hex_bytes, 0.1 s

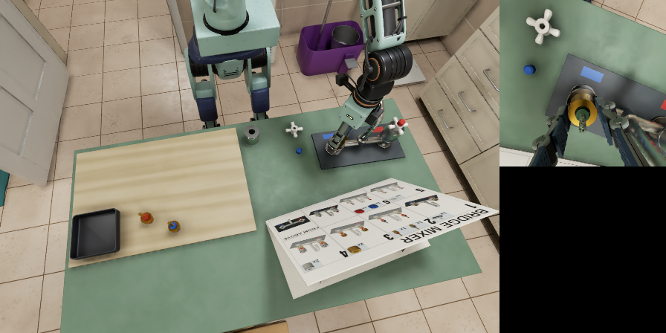R 276 670 387, 1 100 0, 69 0 73, 39. Base. Camera 1639, 1 92 40, 100 -1 0

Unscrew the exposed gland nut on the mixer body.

80080A7FB7F8803607C8B800800800
